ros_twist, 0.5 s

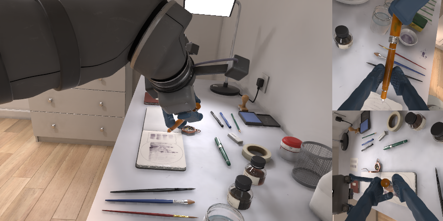R 727 -46 219, 38 68 -63, 11 -71 -70, 17. L 706 29 152, 5 -73 -68, -97 -20 14, 12. Camera 636 -484 400, 8 92 -39, 100 -5 8

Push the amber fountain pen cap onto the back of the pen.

right_twist: {linear: {x: -0.015, y: 0.042, z: -0.041}, angular: {x: 0.00, y: 0.00, z: 0.00}}
right_gripper: {position: 0.007}
left_twist: {linear: {x: 0.000, y: 0.000, z: 0.000}, angular: {x: 0.00, y: 0.00, z: 0.00}}
left_gripper: {position: 0.000}
